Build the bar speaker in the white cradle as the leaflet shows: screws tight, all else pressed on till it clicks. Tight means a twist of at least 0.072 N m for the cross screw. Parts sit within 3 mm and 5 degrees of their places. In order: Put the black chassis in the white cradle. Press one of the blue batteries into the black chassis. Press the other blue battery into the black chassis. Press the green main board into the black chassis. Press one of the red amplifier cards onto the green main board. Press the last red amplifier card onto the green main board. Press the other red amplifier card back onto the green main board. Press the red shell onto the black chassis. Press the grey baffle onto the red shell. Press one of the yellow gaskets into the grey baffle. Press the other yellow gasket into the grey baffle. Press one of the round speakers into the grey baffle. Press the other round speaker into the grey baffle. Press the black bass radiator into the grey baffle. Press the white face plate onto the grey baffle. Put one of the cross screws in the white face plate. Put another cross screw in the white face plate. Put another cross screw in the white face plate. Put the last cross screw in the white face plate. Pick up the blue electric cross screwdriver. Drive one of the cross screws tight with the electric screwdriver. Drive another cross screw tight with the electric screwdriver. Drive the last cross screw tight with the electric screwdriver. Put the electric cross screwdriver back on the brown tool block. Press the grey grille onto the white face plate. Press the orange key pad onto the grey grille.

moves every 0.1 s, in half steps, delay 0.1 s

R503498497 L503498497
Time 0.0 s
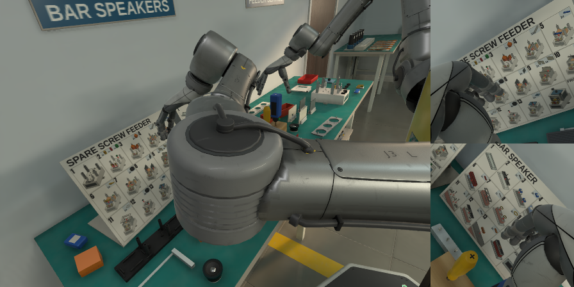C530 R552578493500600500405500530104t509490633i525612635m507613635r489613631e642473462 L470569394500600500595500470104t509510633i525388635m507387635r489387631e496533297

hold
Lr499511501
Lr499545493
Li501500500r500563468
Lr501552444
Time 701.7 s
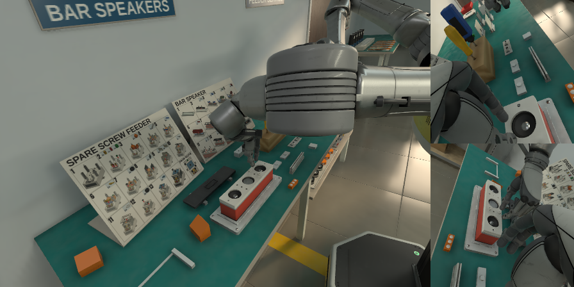C530 R566589445500600500413500451071t511507634i526594635m507594635r489544572e630495523 L517611420508600499454503411007t516466634i516432636m507453580r489456571e524523326

L489496594500500506500e487510587
L488498593502500507500e492514588
L488500593e496518590
L486498594503500505500e499520589
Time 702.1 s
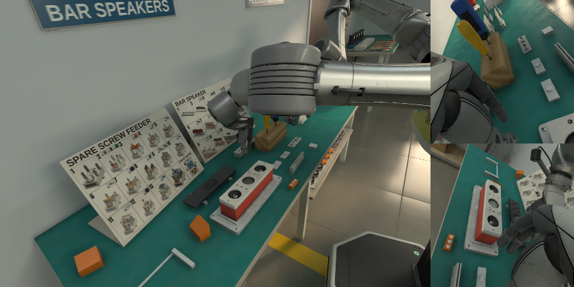C530 R566589445500600500413500451071t511507634i526594635m507594635r489544572e630495523 L514611441505600499453501412007t516466634i516432636m507453580r489456571e522526345

R501498498 L488496596502500507500e505520592
L491500596502498507500e510524591
L495502594502498507500e514526590
L507502589e519524588
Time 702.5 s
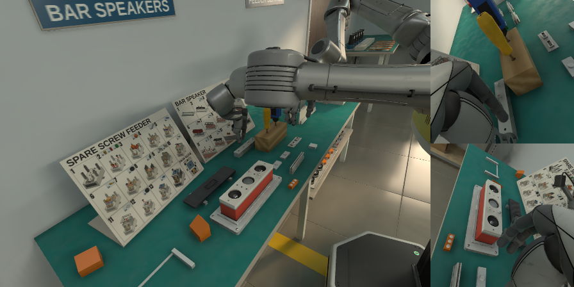C530 R566589445500600500413500451071t511507634i526594635m507594635r489544572e629495523 L511611462502600499454500411007t516466634i516432636m507453580r489456571e523530364

L520508587e523528586
L531512580e525526581
L533512572e527520572
L532518560
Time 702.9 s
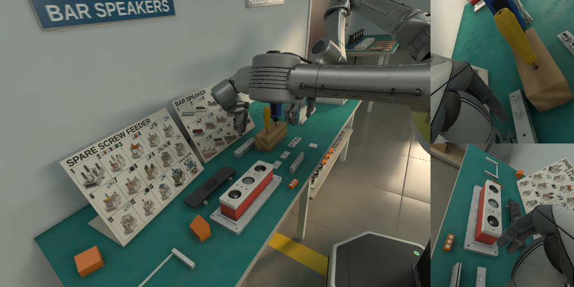C530 R566589445500600500413500451071t511507634i526594635m507594635r489544572e629495523 L517614481501600499454500411007t516466634i516432636m507453580r489456571e528534381

L527526548
L522536530
L514540515
L510536506
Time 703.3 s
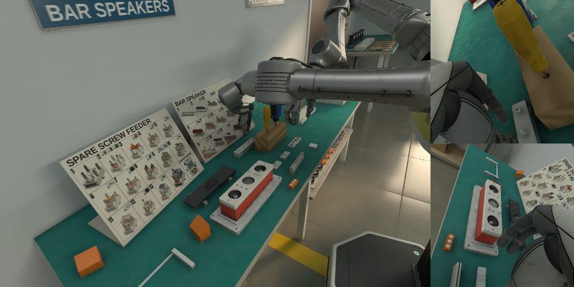C530 R566589445500600500413500451071t511507634i526594635m507594635r489544572e629495523 L520621487501600499454500411007t516466634i516432636m507453580r489456571e532540389

L507530501
L506522500
L504516498e506514508
L503508497e505508507
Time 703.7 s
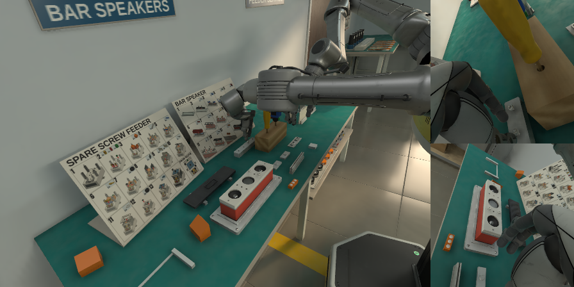C530 R566589445500600500413500451071t511507634i526594635m507594635r489544572e629495523 L521627488501600499454500411007t516466634i516432636m507453580r489456571e533544390

Le503506505
hold
hold
L503498497
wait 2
L502498494
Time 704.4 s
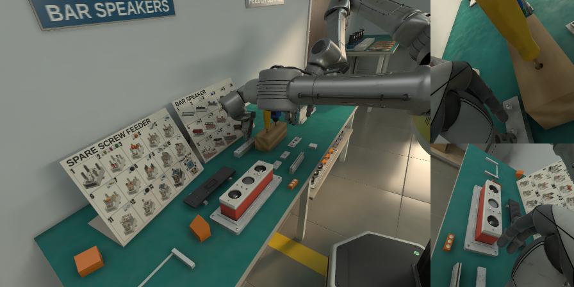C530 R566589445500600500413500451071t511507634i526594635m507594635r489544572e630495523 L521627488500600500454500411007t516466634i516432636m507453580r489456571e533544390

hold
L501496496
hold
hold
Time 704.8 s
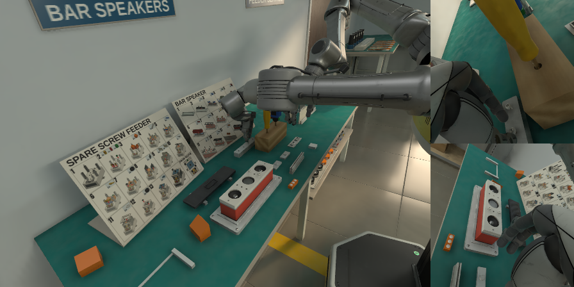C530 R566589445500600500413500451071t511507634i526594635m507594635r489544572e630495523 L522627488500600500454500411007t516466634i516432636m507453580r489456571e532544390

L501504498t500501500i500502499
L501510498t500497499i501506498m500500499r500500499
L501512498t500500501i500502500m499500500r500500501
L501510498t500501500i500499500
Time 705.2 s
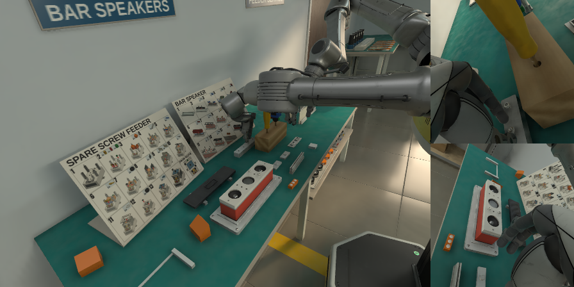C530 R566589445500600500413500451071t511507634i526594635m507594635r489544572e630495523 L521629488501600500454500411004t516465634i517436635m507453580r489456571e533545390

L501510498t500497500i500502500m500500499r500500499
L503508497t500499500i500499500m500500501r500500499
Lt500498500i500501500m501500500
Lt500497499i500503499m500500498r500500498
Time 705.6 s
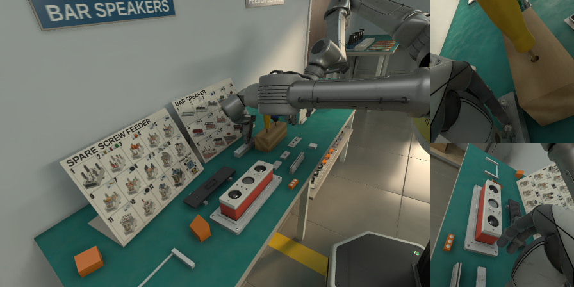C530 R566589445500600500413500451071t511507634i526594635m507594635r489544572e630495523 L521631488501600500454500411004t516465634i517436635m507453580r489456571e533547391

Lt500499500i500499500m500501500r500500501
Lm500500501
Li500498501
Lt500497501i500502501
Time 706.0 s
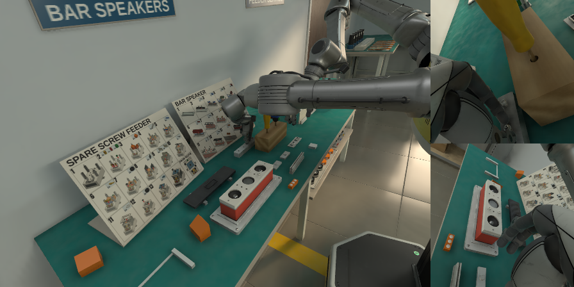C530 R566589445500600500413500451071t511507634i526594635m507594635r489544572e630495523 L521631488500600500454500411003t516464634i517435635m507453580r489456571e533547391

Lt501496500i500503500
Lt501495500i500505500
Lt501495500i501505500
Lt500497499i500504499m500500499r500500499
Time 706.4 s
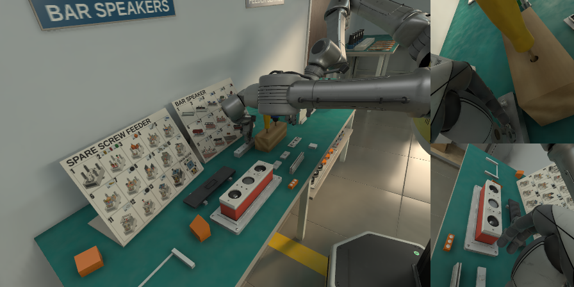C530 R566589445500600500413500451071t511507634i526594635m507594635r489544572e630495523 L521631488500600500454500411000t517460635i517438636m507453580r489456571e533547391

Lt500496498i501504498m500500497r500500497
Lt500496498m500500496
Lr500500497
Lt500496499m500500497r500499497
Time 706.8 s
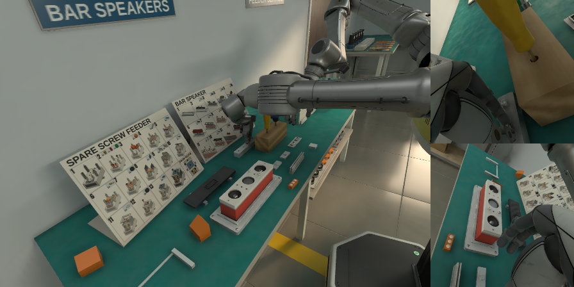C530 R566589445500600500413500451071t511507634i526594635m507594635r489544572e630495523 L521631488501600500454500411000t517460634i518439635m507453577r489456568e533547391

hold
hold
L501492498
L501486498
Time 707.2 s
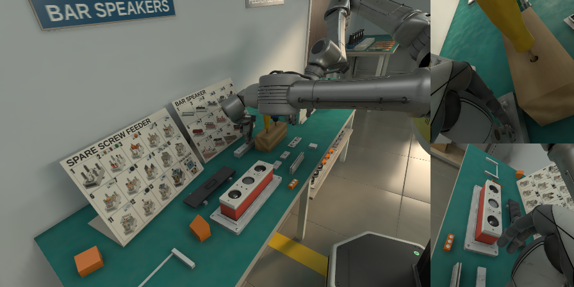C530 R566589445500600500413500451071t511507634i526594635m507594635r489544572e630495523 L521630488501600500454500411000t517460634i518439635m507452575r489455566e533547391

L501482498
L501480496
L501480496
L503482497
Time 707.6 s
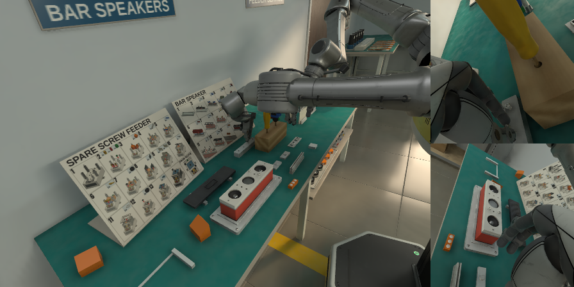C530 R566589445500600500413500451071t511507634i526594635m507594635r489544572e630495523 L521627488500600500454500411000t517460634i518439635m507452575r489455566e533544390

hold
hold
L500498497
hold
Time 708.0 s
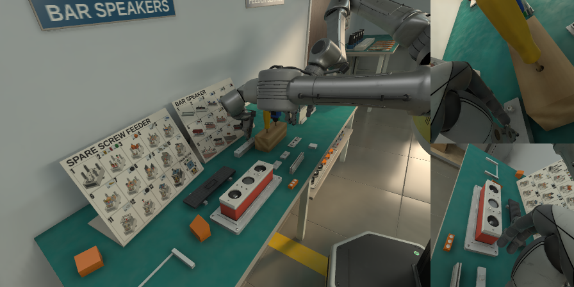C530 R566589445500600500413500451071t511507634i526594635m507594635r489544572e630495523 L521626488500600500454500411000t517460634i518439635m507452575r489455566e532544390

L501496496
L501484496
L498470493e498482499
L493454483e492472488
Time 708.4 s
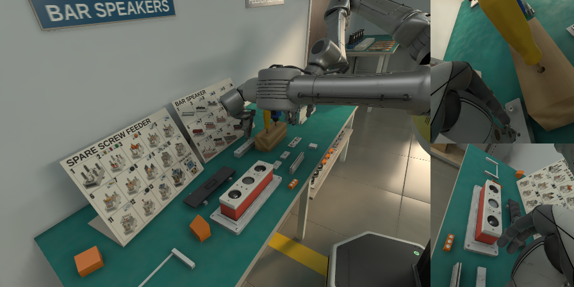C530 R566589445500600500413500451071t511507634i526594635m507594635r489544572e630495523 L521623488501600500454500411000t517460634i518439635m507452575r489455566e532541389

L488446474e487468478
L478454452e480470459
L470466431e475476441
L465472419e473484431
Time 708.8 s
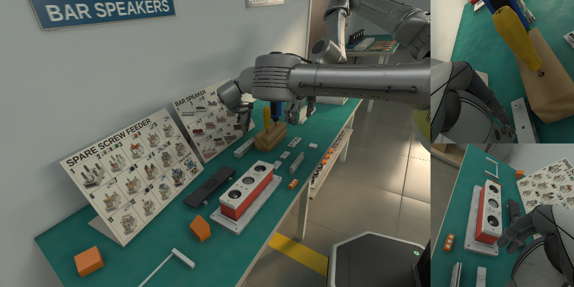C530 R566589445500600500413500451071t511507634i526594635m507594635r489544572e629495523 L517614478500600500454500411000t517460634i518439635m507452575r489455566e528533379

L465476416e477486429
L470480415e480488429
L476482415e484488425
L481488412e485490426
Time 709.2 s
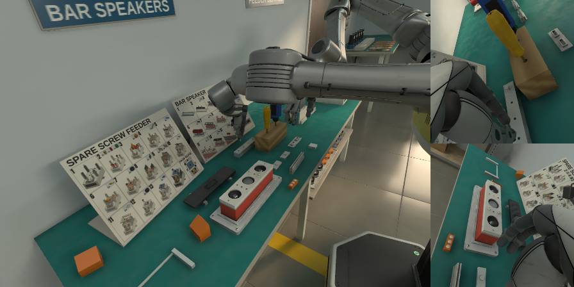C530 R566589445500600500413500451071t511507634i526594635m507594635r489544572e630495523 L510610460500600500454500411000t517460634i518439635m507452575r489455566e523528362

L485492407e489490424
L487494409e494492425
L488494410e497496425
L488492410e499496425
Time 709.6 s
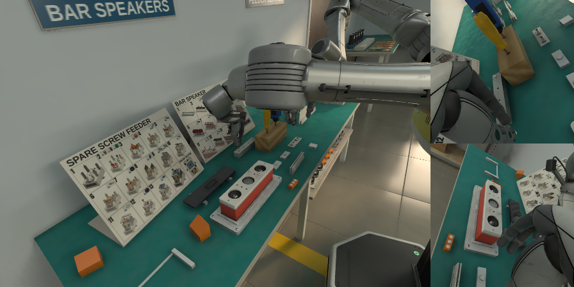C530 R566589445500600500413500451071t511507634i526594635m507594635r489544572e630495523 L507608441500600500454500411000t517460634i518439635m507452575r489455566e522525344

L488492410e502496428
L488494410e505498430
L488496410e510500431
L489494413e511500435
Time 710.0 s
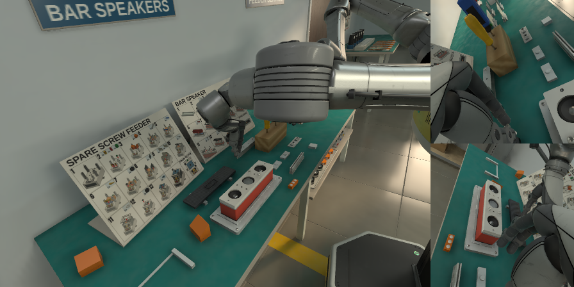C530 R566589445500600500413500451071t511507634i526594635m507594635r489544572e629495523 L504607422500600500454500411000t517460634i518439635m507452575r489455566e523523327

L489494419e512500441
L490494427e512500450
L493496435e511502457
L495498445e510504464
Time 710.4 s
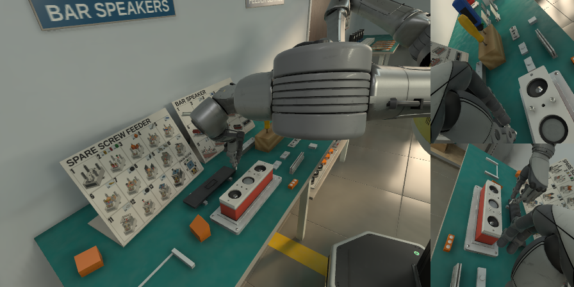C530 R566589445500600500413500451071t511507634i526594635m507594635r489544572e630495523 L502606405500600500454500411000t517460634i518439635m507452575r489455566e527523314

L497504452e508504473
L499514465
L501520477
L503520487
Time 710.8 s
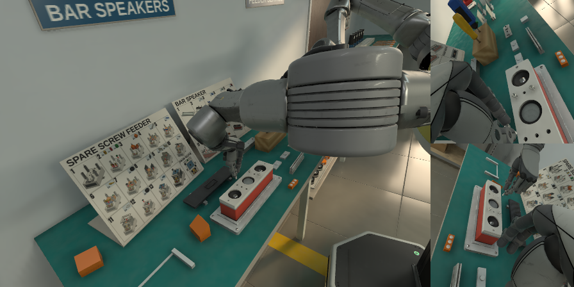C530 R566589445500600500413500451071t511507634i526594635m507594635r489544572e629495523 L501609397501600500454500411000t517460634i518439635m507452575r489455566e528524309

L502514491
hold
L503500500
hold
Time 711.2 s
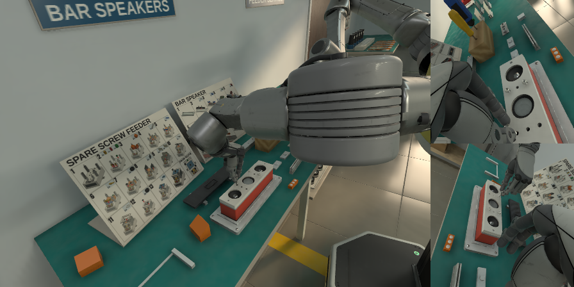C530 R566589445500600500413500451071t511507634i526594635m507594635r489544572e629495523 L501611396501600500454500411000t517460634i518439635m507452575r489455566e528525308

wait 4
L503498503
hold
hold
hold
L502498501503500500500
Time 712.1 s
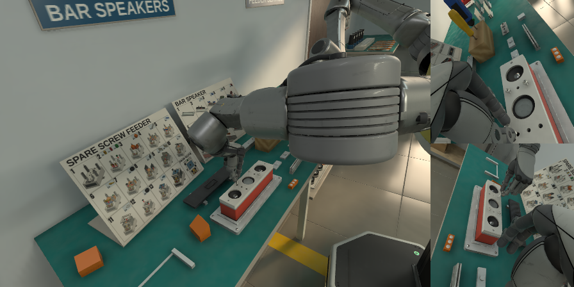C530 R566589445500600500413500451071t511507634i526594635m507594635r489544572e629495523 L501611397501600500454500411000t517460634i518439635m507452575r489455566e528525308

L500500500
L501502498501500498500
L503500500503500497500
L503500500504500498500
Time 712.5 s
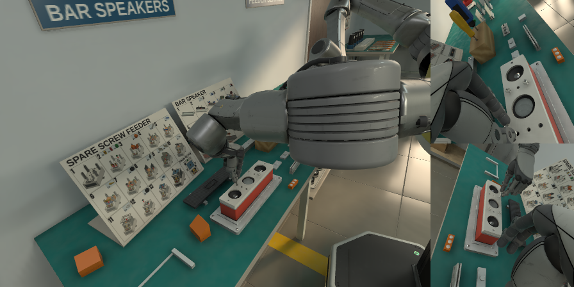C530 R566589445500600500413500451071t511507634i526594635m507594635r489544572e629495523 L501612397502600502454502411000t517460634i518439635m507452575r489455566e528526308

L501502498
L501502498503500497500
hold
hold
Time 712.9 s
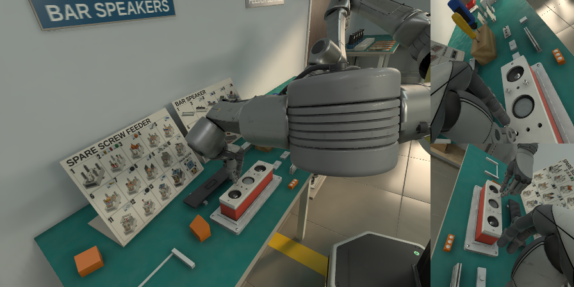C530 R566589445500600500413500451071t511507634i526594635m507594635r489544572e629495523 L501613397504600504454505411000t517460634i518439635m507452575r489455566e528527308

L503498500502500501500
hold
hold
L501500498501500498500
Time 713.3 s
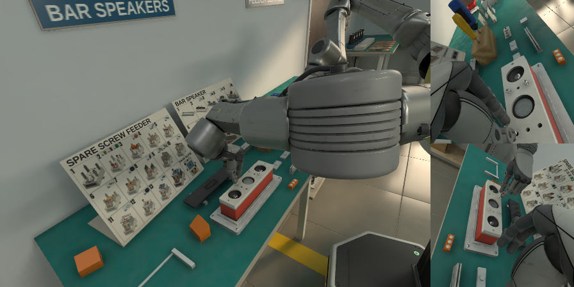C530 R566589445500600500413500451071t511507634i526594635m507594635r489544572e629495523 L501613397503600505454506411000t517460634i518439635m507452575r489455566e528528307

L501500498503500497500
hold
hold
hold
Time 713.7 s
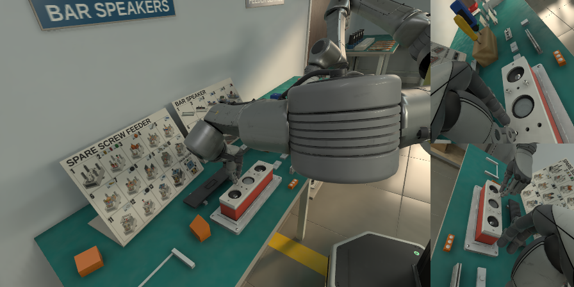C530 R566589445500600500413500451071t511507634i526594635m507594635r489544572e629495523 L501613396505600506454507411000t517460634i518439635m507452575r489455566e528528307

L503500500
L503502500
L502504501
L502504501
L504504501
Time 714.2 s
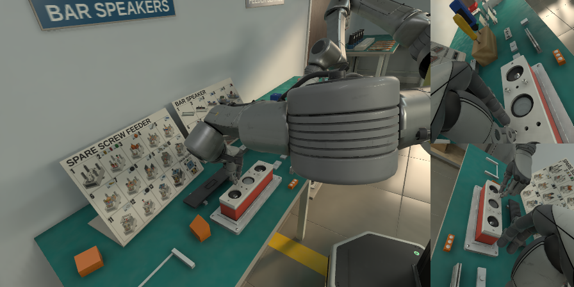C530 R566589445500600500413500451071t511507634i526594635m507594635r489544572e629495523 L501614396505600506454507411000t517460634i518439635m507452575r489455566e528529307

L504504501
L503504500499500502500
L503504500
L503504500
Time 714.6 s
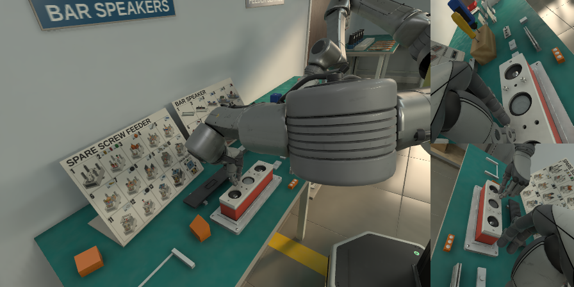C530 R566589445500600500413500451071t511507634i526594635m507594635r489544572e629495523 L501615396504600505454506411000t517460634i518439635m507452575r489455566e528530307

L503504500
L503502500
hold
hold
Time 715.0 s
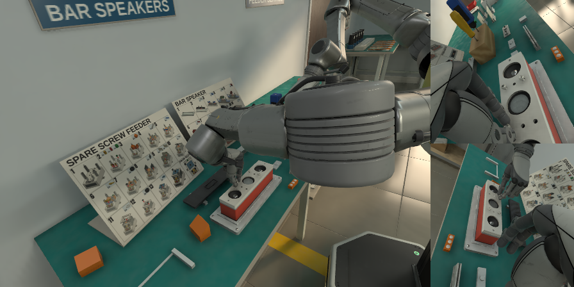C530 R566589445500600500413500451071t511507634i526594635m507594635r489544572e629495523 L501616396504600505454506411000t517460634i518439635m507452575r489455566e528530307

hold
Lt501498499i500502499
Lt500501500i500501500
Li500499500
Li500499500
Lt500501500i500498500
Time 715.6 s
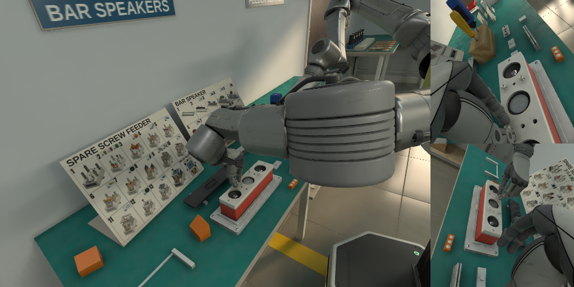C530 R566589445500600500413500451071t511507634i526594635m507594635r489544572e629495523 L501616396504600505454506411000t517461634i518438635m507453575r489455566e528530307

hold
Lt499504500i499496500
Lm500500502r500501502
Lr500501504
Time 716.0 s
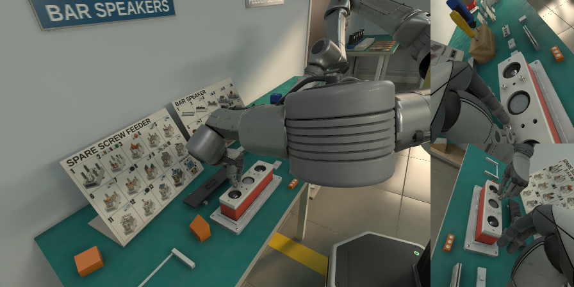C530 R566589445500600500413500451071t511507634i526594635m507594635r489544572e629495523 L501616396504600505454506411004t516464634i517435635m507453575r489455566e528530307

Lm500500502r500501504
Li500499500m500500502r500500503
Lm500500502
Lm500500502
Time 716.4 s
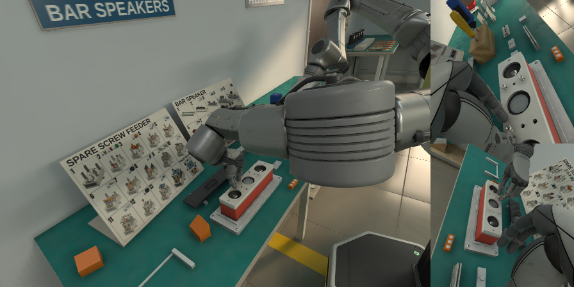C530 R566589445500600500413500451071t511507634i526594635m507594635r489544572e629495523 L501616396504600505454506411006t516465634i517433635m507453579r489456571e528530307

Lm500500502
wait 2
L502482501e499490507
L503470505e499482507
L507468528
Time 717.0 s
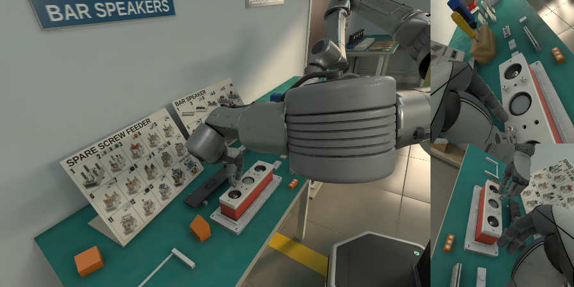C530 R566589445500600500413500451071t511507634i526594635m507594635r489544572e629495523 L501613397504600505454506411006t516465634i517433635m507453580r489456571e528528308

L511478555499500502500
L512490580
L513496594497500503500e478500579
L516498600e479498588
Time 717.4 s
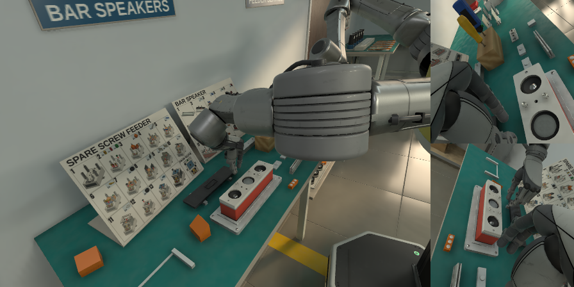C530 R566589445500600500413500451071t511507634i526594635m507594635r489544572e629495523 L503611412503600504454505411006t516465634i517433635m507453580r489456571e524527319

L519496599499500502500e483500589
L518494598499500502500e486504592
L515496598499500504500e490508593
L516496600499500504500e495508594
